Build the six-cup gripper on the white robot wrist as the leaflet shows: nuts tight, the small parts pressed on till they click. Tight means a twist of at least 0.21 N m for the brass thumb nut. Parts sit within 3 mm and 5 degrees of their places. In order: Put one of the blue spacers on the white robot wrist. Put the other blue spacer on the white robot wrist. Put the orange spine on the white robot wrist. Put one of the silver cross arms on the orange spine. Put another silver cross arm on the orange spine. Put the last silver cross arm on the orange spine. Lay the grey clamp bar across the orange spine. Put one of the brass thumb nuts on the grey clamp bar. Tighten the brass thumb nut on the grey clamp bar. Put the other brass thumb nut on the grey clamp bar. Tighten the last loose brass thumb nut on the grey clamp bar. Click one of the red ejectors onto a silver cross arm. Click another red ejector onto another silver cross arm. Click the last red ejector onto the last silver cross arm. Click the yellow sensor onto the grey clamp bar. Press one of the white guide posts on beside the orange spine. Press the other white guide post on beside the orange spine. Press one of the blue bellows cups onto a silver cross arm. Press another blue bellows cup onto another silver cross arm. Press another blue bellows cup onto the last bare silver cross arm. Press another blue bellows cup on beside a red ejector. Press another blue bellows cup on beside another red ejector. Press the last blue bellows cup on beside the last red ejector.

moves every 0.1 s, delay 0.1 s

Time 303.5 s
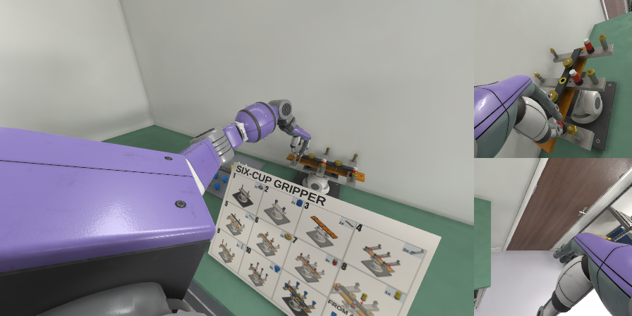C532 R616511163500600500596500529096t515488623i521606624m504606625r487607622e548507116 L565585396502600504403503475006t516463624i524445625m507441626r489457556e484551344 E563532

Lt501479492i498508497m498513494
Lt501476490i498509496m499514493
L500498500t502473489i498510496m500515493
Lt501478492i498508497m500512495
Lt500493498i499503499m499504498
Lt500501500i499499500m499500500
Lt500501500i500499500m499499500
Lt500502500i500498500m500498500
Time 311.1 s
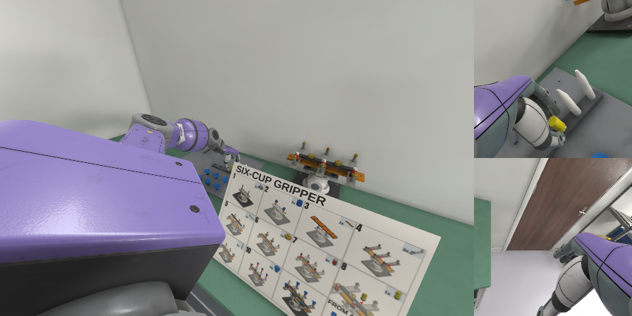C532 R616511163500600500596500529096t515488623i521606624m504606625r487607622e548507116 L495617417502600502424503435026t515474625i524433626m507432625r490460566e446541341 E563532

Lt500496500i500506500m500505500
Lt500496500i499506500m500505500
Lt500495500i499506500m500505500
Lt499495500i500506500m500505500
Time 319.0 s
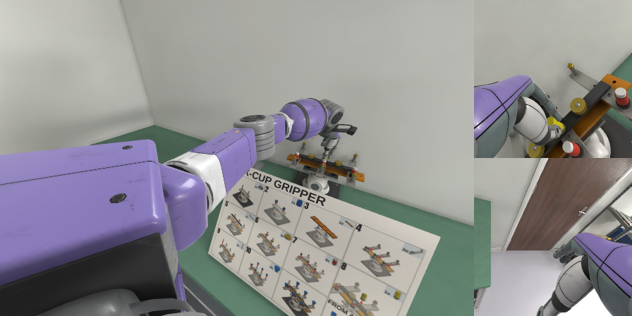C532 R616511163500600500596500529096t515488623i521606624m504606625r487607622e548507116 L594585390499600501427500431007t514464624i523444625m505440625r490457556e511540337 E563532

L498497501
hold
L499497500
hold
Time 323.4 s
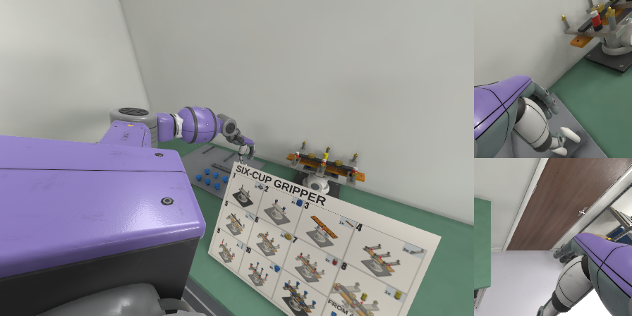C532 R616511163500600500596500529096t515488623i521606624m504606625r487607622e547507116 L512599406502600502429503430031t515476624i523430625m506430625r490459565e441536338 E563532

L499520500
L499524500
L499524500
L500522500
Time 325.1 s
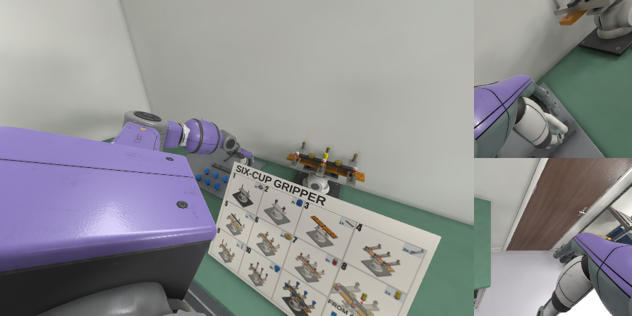C532 R616511163500600500596500529096t515488623i521606624m504606625r487607622e547507116 L511615406502600502429503430020t515470624i523435625m506436625r490459565e444539340 E563532

Lt500497500i500504500m500504500
Lt500496500i500504500m500504500
Lt500496500i500504500m500504500
Lt500496500i500504500m500504500
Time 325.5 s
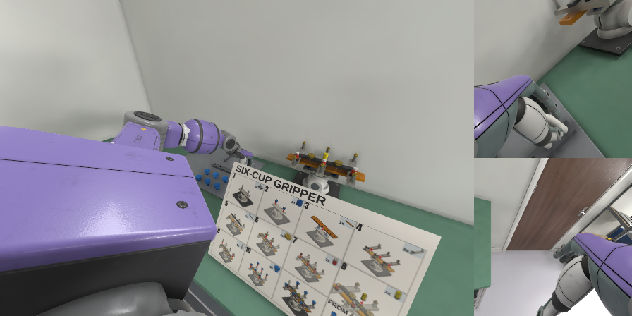C532 R616511163500600500596500529096t515488623i521606624m504606625r487607622e547507116 L511615406502600502429503430011t515466624i523440625m506441625r490459565e444539340 E563532

Lt500496500i500504500m500504500
Lt500501500m500499500
L500497500t500495498i500501499m500502499
L500492500t501489496i499503498m500504497r500500498
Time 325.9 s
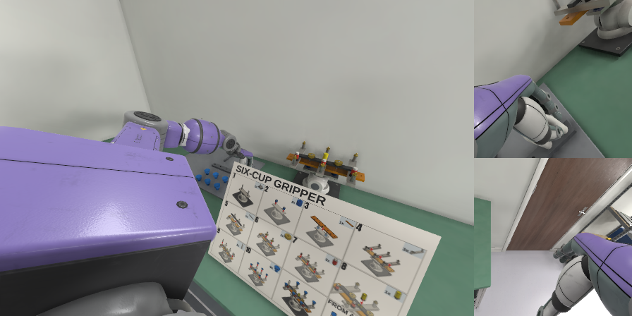C532 R616511163500600500596500529096t515488623i521606624m504606625r487607622e547507116 L511614406502600502429503430008t515466624i524443625m506442625r490459565e444539340 E563532

L500487500m500505498r500500497
L499483500i499504499
L499482500r500500497
L500484500r500500497
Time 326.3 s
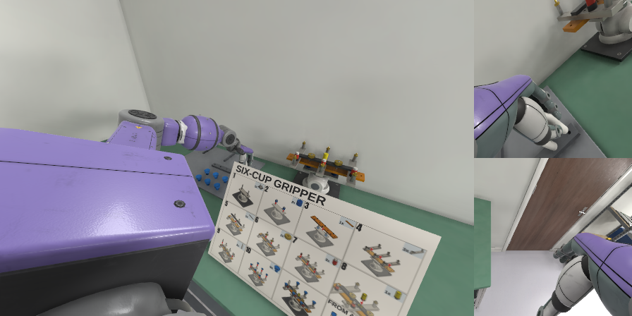C532 R616511163500600500596500529096t515488623i521606624m504606625r487607622e547507116 L511609406502600502429503430006t515464624i523442625m507443625r490459563e443538339 E563532

L501489500
L500495500i499505498r500499497
hold
Lt501490497r500499497
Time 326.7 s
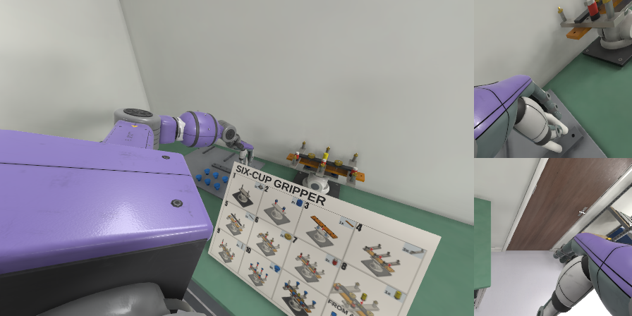C532 R616511163500600500596500529096t515488623i521606624m504606625r487607622e547507116 L511605406502600502429503430006t515464624i523442625m506443625r490459559e442537339 E563532

hold
L505497501
L515492501500499500500r500499499
L527485502
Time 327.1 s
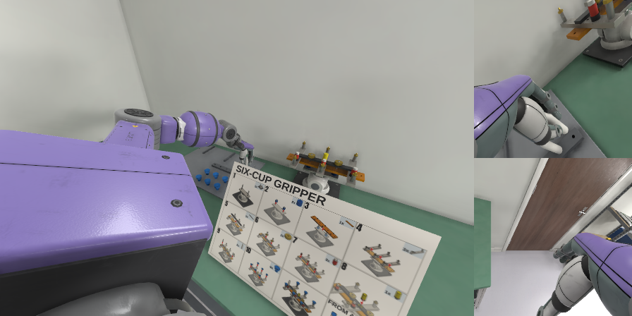C532 R616511163500600500596500529096t515488623i521606624m504606625r487607622e548507116 L513604407502600502429503430006t515464624i523442625m506443625r490458556e442537339 E563532

L536480502
L543475503501499499500
L545474503e531501510
L546473503501499500500
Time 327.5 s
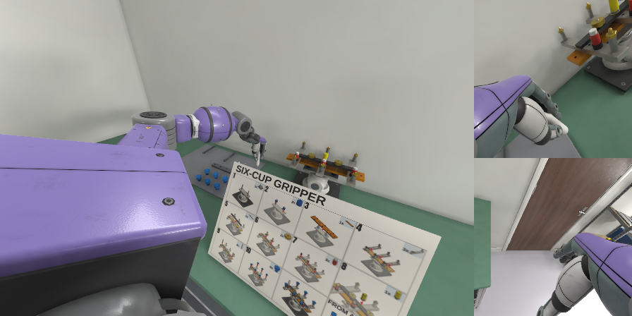C532 R616511163500600500596500529096t515488623i521606624m504606625r487607622e547507116 L528596407503600503430504429006t515463624i523442625m506443625r490457556e450539342 E563532

L546473503501499500500
L543477502500498500500
L539477503m499506497
L538479503
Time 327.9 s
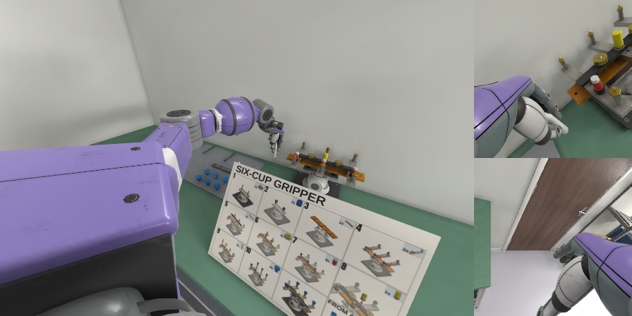C532 R616511163500600500596500529096t515488623i521606624m504606625r487607622e547507116 L546585409503600503432504427006t515463624i523442625m506443625r490457556e466539346 E563532

L538482503501499500500i499505498
L534489502m500505498
L528496502
L518504501
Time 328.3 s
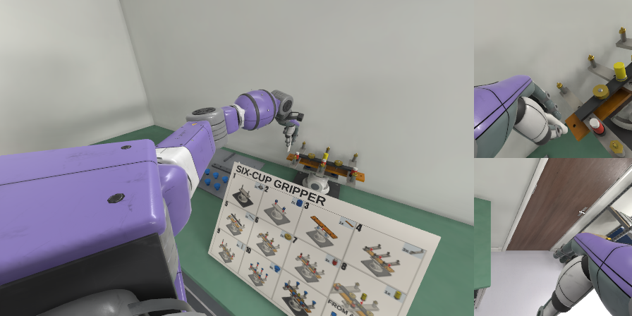C532 R616511163500600500596500529096t515488623i521606624m504606625r487607622e547507116 L561579410502600503432504427006t515463624i523442625m506443625r490457556e482538346 E563532

L508508501
L501509500
L499506500
L500503500
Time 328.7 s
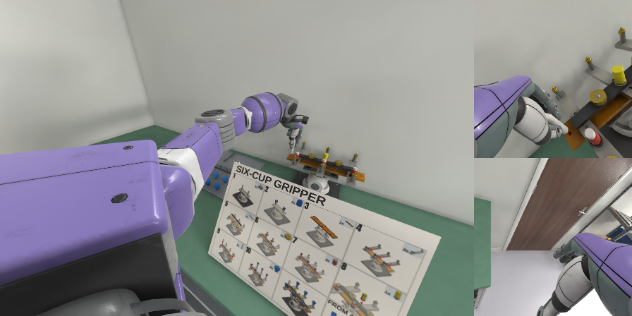C532 R616511163500600500596500529096t515488623i521606624m504606625r487607622e548507116 L564582410502600503432504427006t515463624i523442625m506443625r490457556e488539345 E563532

hold
hold
hold
L500502500
L500503500
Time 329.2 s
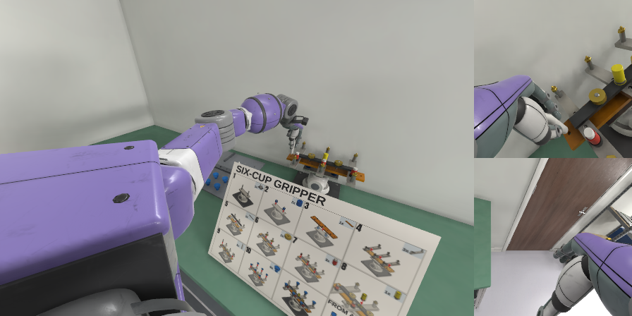C532 R616511163500600500596500529096t515488623i521606624m504606625r487607622e548507116 L564583410502600503432504427006t515463624i523442625m506443625r490457556e488539345 E563532

L500505499
L500505499
L500505500
L500504500
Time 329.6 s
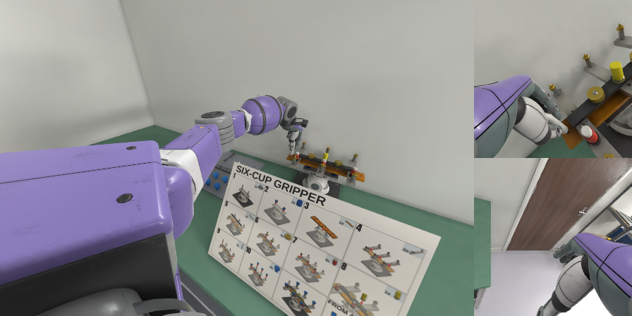C532 R616511163500600500596500529096t515488623i521606624m504606625r487607622e548507116 L564584410502600503432504427006t515463624i523442625m506443625r490457556e487540345 E563532

L500503500
L500502500
hold
hold
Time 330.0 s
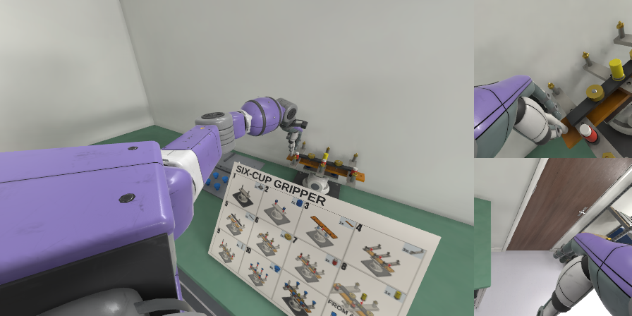C532 R616511163500600500596500529096t515488623i521606624m504606625r487607622e548507116 L564586410502600503432504427006t515463624i523442625m506443625r490457556e487540345 E563532

hold
L500502500t501487496i499507498m500507497e499497500
L500505500t502478491i498511496m499511494
L500506500t502475489i498513495m499512493
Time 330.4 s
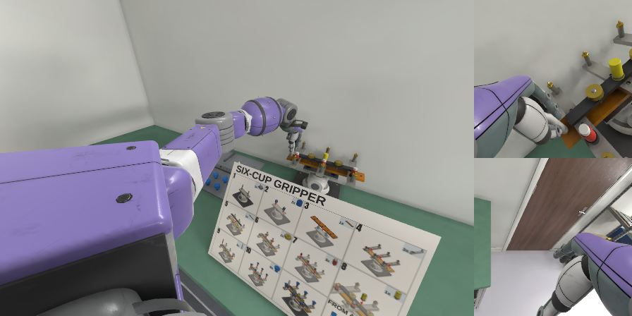C532 R616511163500600500596500529096t515488623i521606624m504606625r487607622e548507116 L564586410502600503432504427005t515463624i524442625m506443625r490457556e487540345 E563532

L500506500t502474489i498513495m499513493
L500507500t503473488i497514494m500514493
L500508500500500500500
hold
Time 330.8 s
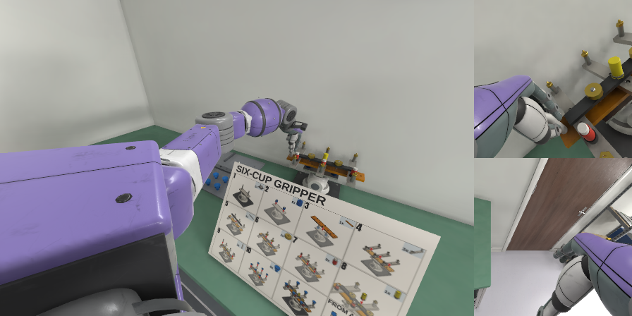C532 R616511163500600500596500529096t515488623i521606624m504606625r487607622e548507116 L565587410503600504432505426003t515462623i524444625m505444624r490457556e487540345 E563532

L500508500
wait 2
L500506500
L500503500
L500501500
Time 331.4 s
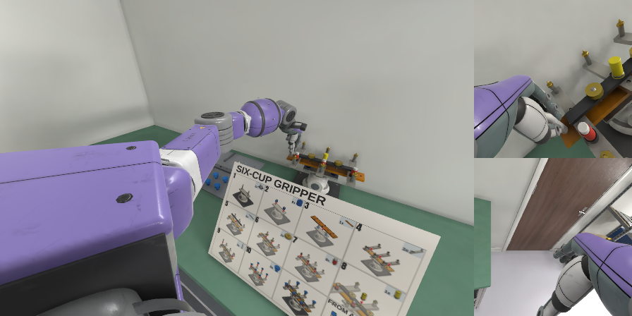C532 R616511163500600500596500529096t515488623i521606624m504606625r487607622e548507116 L564587410503600504432505426004t515462623i523443625m506444624r490457556e487540345 E563532

L500500500
L500498500
L500497500
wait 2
Lt502480492i498511496m500511495
Lt500493498i499504499m500504499
Lt500501500i500499500m500499500
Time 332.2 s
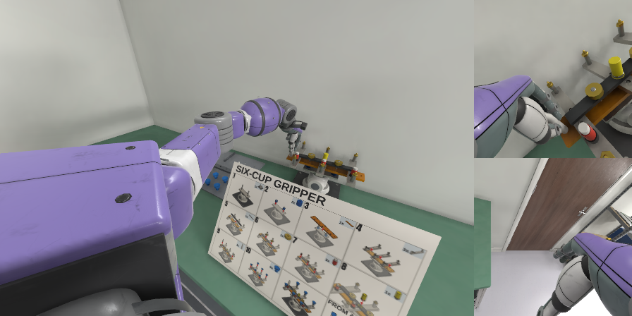C532 R616511163500600500596500529096t515488623i521606624m504606625r487607622e547507116 L564587410503600504432504427004t515462624i523443625m506444625r490457556e487540345 E563532

Lt500501500
Lt500501499i500498499m500498499
Lt500501499i500498499m500498499
Lt500505500i500494500m500494500r500501502
